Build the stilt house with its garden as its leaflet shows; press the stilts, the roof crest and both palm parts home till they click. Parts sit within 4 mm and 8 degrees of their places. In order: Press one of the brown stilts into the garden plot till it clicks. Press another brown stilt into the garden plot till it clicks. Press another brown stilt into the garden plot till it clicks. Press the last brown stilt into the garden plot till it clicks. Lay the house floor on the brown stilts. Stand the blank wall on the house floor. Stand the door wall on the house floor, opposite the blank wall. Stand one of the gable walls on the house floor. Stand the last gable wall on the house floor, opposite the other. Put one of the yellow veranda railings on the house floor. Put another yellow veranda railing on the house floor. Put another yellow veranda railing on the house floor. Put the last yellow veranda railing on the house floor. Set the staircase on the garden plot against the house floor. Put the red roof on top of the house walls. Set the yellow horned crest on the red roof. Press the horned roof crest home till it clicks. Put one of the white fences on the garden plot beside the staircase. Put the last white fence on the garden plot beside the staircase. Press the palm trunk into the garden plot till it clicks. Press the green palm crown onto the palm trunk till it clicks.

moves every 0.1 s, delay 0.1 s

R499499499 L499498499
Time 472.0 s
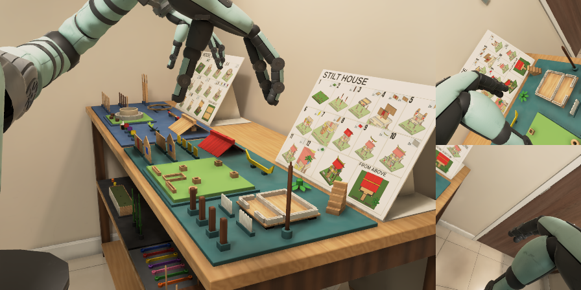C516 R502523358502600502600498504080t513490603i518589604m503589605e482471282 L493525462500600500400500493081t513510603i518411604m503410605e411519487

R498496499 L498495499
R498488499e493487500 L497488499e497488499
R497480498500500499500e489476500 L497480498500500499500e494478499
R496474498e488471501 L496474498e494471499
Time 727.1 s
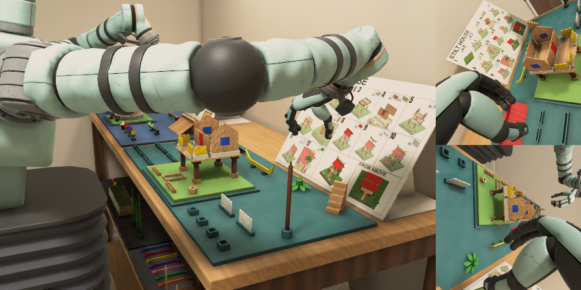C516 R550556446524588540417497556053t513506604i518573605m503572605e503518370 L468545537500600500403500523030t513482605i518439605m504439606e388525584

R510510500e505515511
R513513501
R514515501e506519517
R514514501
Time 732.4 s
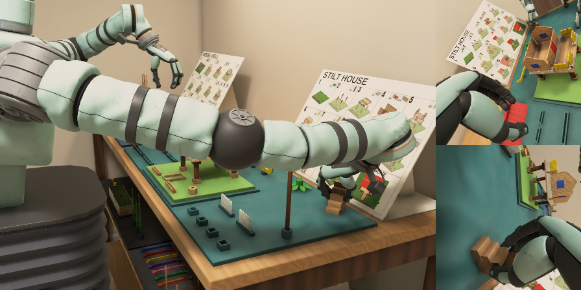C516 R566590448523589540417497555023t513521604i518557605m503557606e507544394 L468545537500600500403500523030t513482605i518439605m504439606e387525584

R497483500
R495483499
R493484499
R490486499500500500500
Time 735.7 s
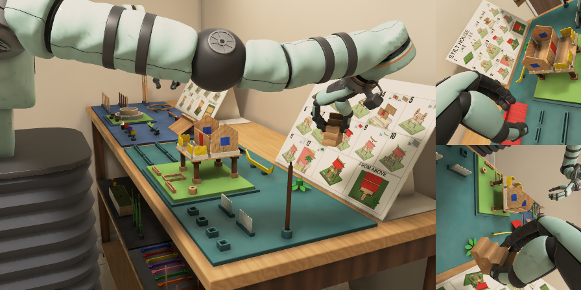C516 R561554448524588540417497555023t512520604i518556605m504557606e500516400 L468546537500600500403500523030t513482605i518439605m504439606e381518578

hold
R494498499
R488498499
R481499498500501500500
R476499498500503500500
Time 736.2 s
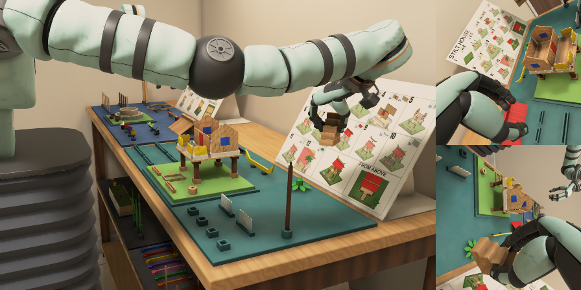C516 R558554448524589540417498555023t512521604i518556605m504557606e498522393 L468546537500600500403500523030t513482605i518439605m504439606e381518578

R470499498500504501500t502511498
R466499498501505501500
R463499499501506501500
R461499499500507501500
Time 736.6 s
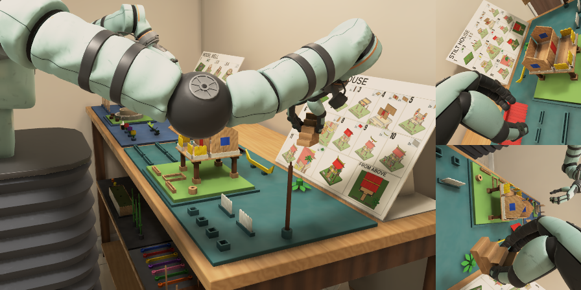C516 R547554447527589538420498560023t513521604i518557605m504556605e493531383 L468546537500600500403500523030t513482605i518439605m504439606e381518578

R461500499500508501500
R461500500501509501500e480520480
R462501500501510501500
R462502501500510501500
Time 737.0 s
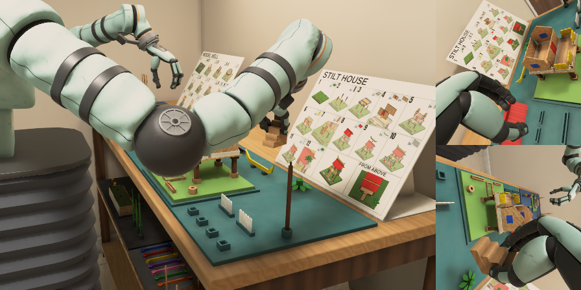C516 R530554447531589534429498570023t514521604i518557605m504556605e485540372 L468546537500600500403500523030t513482605i518439605m504439606e381518578

R462504504500510500500
R463507507500510500500
R465509509501509501500
R466512511501509501500e482520502
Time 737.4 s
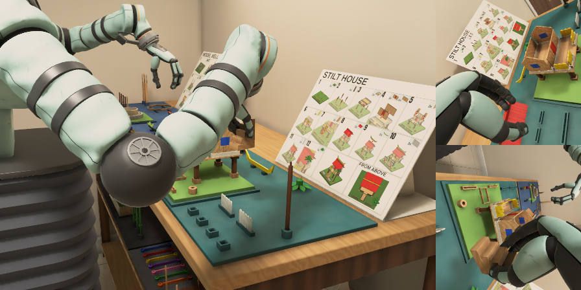C516 R514557449537589528441499581023t514521604i518557605m504556605e476547365 L468546537500600500403500523030t513482605i518439605m504439606e381518578

R467513513500508500500
R468514514500507500500
R469514513500506501500
R469515513500505501500e480519511
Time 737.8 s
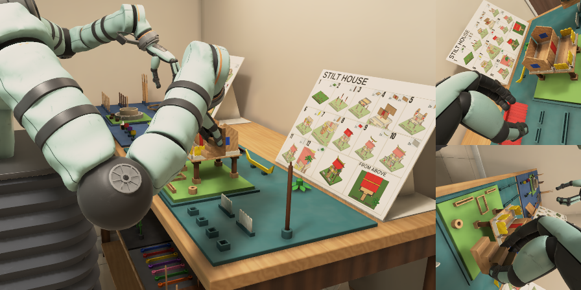C516 R498564455540589523453498588023t514521604i518557605m504556605e467557368 L468546537500600500403500523030t513482605i518439605m504439606e382518578

R469515515500504500500
R469514517
R473514520500501500500
R477514524e484516523
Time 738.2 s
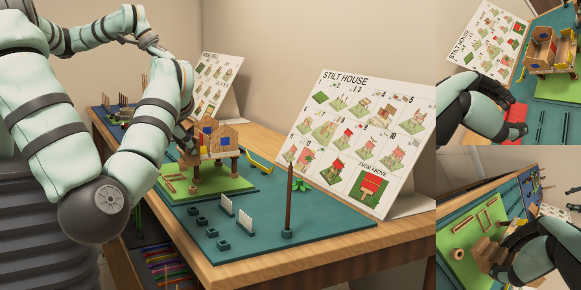C516 R486570461541589521457498590023t514521604i518557605m504556605e460563372 L468546537500600500403500523030t513482605i518439605m504439606e382518578

R481513526t499510497
R484511526
R487509524 L499498499
R489508522
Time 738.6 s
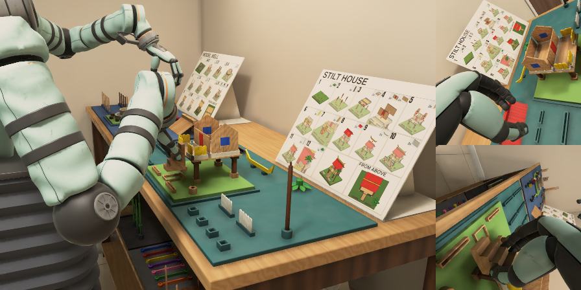C516 R477577474541589521458498591023t513521604i518557605m504556605e454569385 L468546537500600500403500523030t513482605i518439605m504439606e382518578

R491508518
R494507515e493504514
R499507510
R503507506
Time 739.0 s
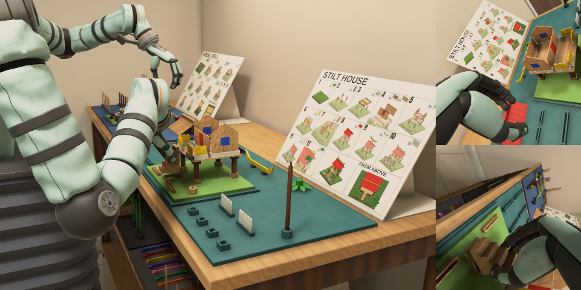C516 R474581482541589521458498591023t513521604i518557605m504556605e452571390 L468546537500600500403500523030t513482605i518439605m504439606e381518578

R504505504
R504503501
R502501500
hold
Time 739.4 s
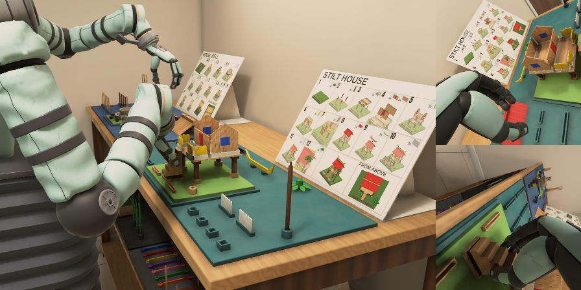C516 R476584484541589521457498590023t513521604i518557605m504556605e452571391 L468546537500600500403500523030t513482605i518439605m504439606e381518578

hold
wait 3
R501499498t501510498m499496499
hold
hold
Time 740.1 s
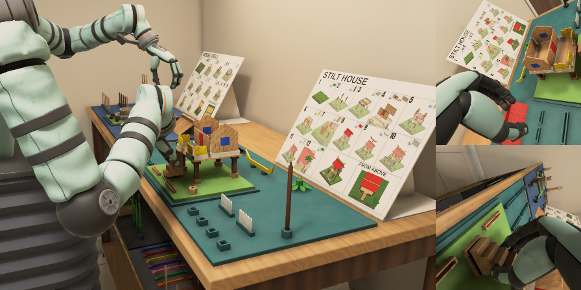C516 R477584484541589521457498590023t513521604i518557605m503557606e452570391 L468546537500600500403500523030t513482605i518439605m504439606e381518578

hold
R500499499501500500500
R500500500502499500500
R500500500502499500500
